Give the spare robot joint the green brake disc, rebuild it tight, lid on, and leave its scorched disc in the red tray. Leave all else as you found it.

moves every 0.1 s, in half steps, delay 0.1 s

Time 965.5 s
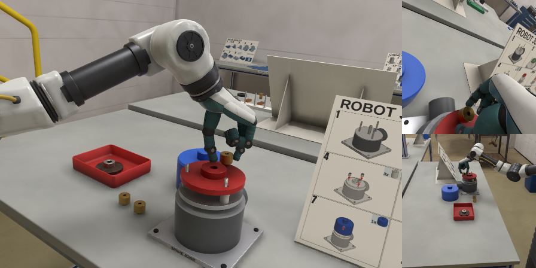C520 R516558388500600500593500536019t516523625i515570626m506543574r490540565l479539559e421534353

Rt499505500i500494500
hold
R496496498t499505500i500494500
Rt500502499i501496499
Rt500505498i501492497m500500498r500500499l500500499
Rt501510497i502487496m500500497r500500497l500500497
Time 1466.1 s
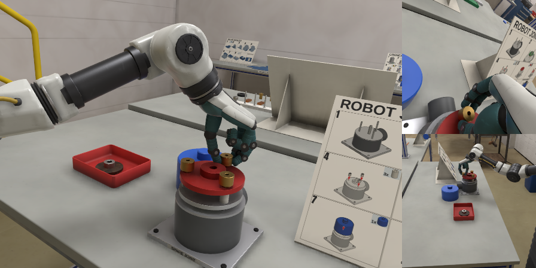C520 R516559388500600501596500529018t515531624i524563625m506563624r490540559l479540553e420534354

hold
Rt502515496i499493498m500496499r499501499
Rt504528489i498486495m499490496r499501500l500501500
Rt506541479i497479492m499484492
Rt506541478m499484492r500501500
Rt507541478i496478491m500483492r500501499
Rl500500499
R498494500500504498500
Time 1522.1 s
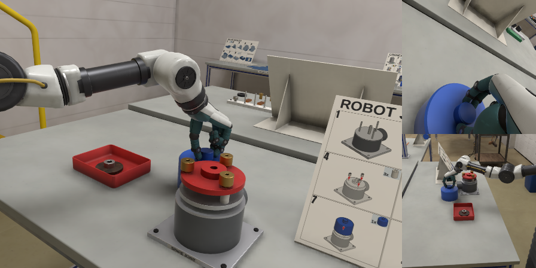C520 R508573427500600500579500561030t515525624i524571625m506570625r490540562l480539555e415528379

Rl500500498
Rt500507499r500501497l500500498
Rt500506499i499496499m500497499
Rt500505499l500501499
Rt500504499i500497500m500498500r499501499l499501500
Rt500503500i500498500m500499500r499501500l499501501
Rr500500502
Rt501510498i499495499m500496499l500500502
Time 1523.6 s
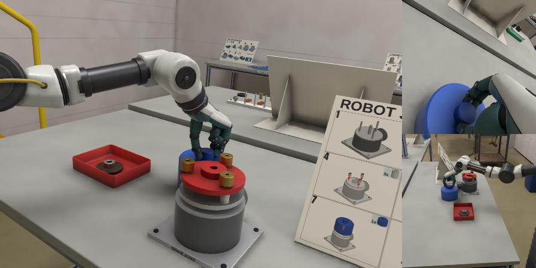C520 R508573427500600500579500561028t515527624i524570625m505568624r490543557l478542552e415528379

hold
R494472499
R494448497
R493422495
R493414495
R496408498
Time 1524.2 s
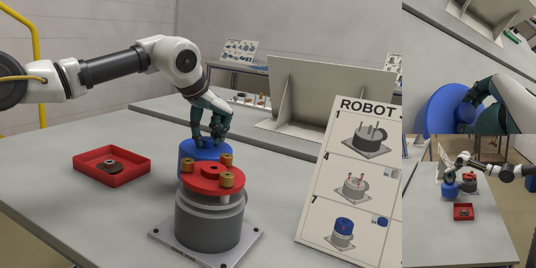C520 R508563426500600500579500561028t515526624i524570625m506568625r490543557l478542551e416527379

R496410500
R497410494
R498410482
R497414468
R494420458
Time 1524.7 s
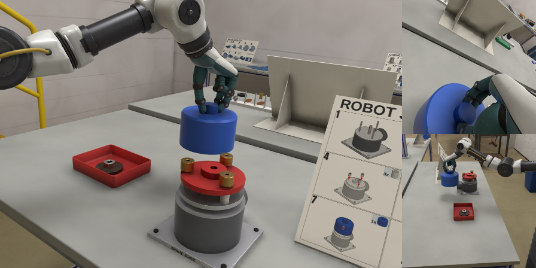C520 R508542424500600500579500561028t515527624i524570625m506568625r490543557l478542551e418518380

R494434444498500500500
R497448430
R500466420
R501484413
R501494415
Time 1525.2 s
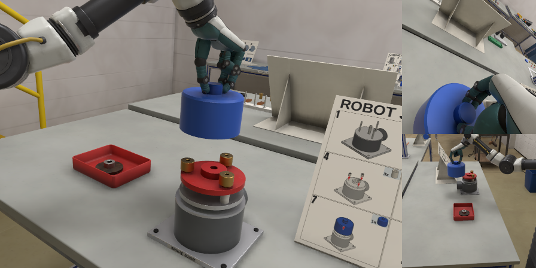C520 R508530408500600499580500561028t515527624i524570625m506568625r490543557l478542551e422517372

R497496416
R497494416
R495492414
R496490418
R495494428
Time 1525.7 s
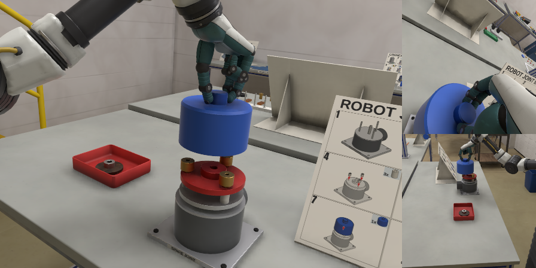C520 R509530387500600499579500561028t515527624i524570625m506568625r490543557l478542551e425522354

R495508448
R497520468
R497516486
hold
hold
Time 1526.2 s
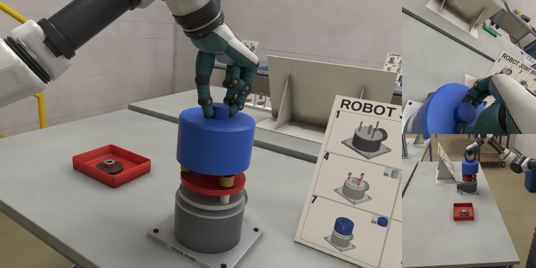C520 R509533378500600499579500561028t515527624i524570625m506568625r490543557l478542551e425524340

hold
R496496500
R498498500
R498500502
R496498502
R496498502
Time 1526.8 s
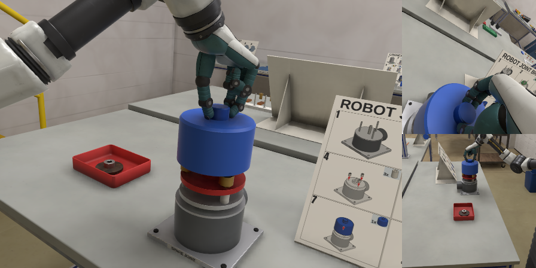C520 R509533378500600500579500561028t515527624i524570625m506568625r490543557l478542551e425524340

hold
R496498500
R494498501
hold
R496496500
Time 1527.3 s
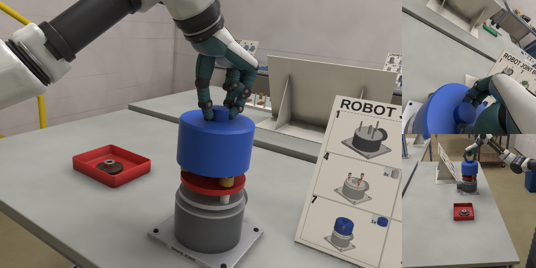C520 R509534378500600499579500561028t515527624i524570625m506568625r490543557l478542551e425524340

hold
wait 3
R496498498
hold
R496500498
R496500500
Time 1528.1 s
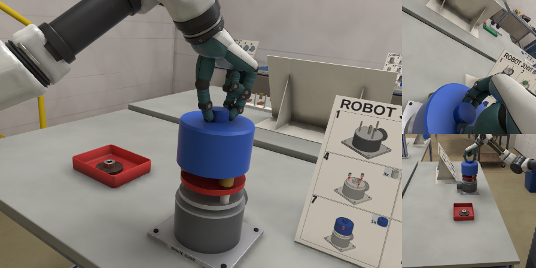C520 R509535378500600499579500561028t515527624i524570625m506568625r490543557l478542551e425524340

R496502500t504526492i498484496m500487495r499500499
R494502501
R494502499
R494502497
hold
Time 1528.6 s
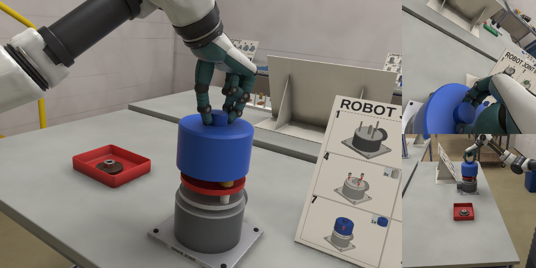C520 R509536379500600499579500561028t516526624i524570625m506567625r490543556l478542551e424525339

R496496498
Rt502527491
hold
hold
R496496500
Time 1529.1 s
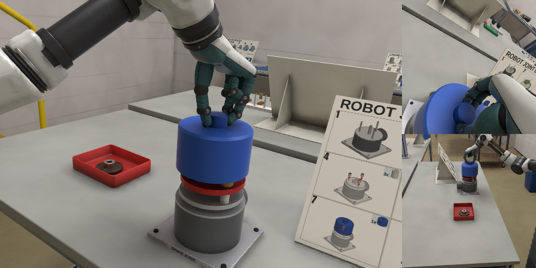C520 R509537378500600499579500561028t515526624i524570625m506567625r489543556l478542551e424526339

R498498500
R498502500
R498504498
R496504498
R496504498
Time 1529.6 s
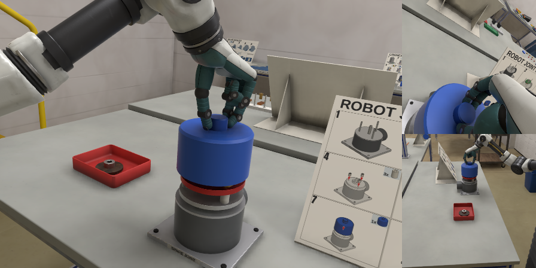C520 R509538378500600500579500561028t515526624i524570625m506567625r489543556l478542551e424526339

R496504500
R496504500
R496504500
R496504500
R496504500
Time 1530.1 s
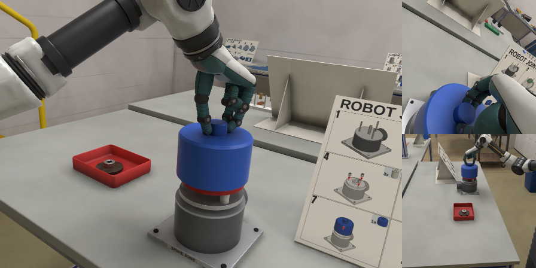C520 R509541378500600499579500561028t515526624i524570625m506567625r489543556l478542551e424527338

R494506501
R494506499
R496506498
R496504498
R496506498
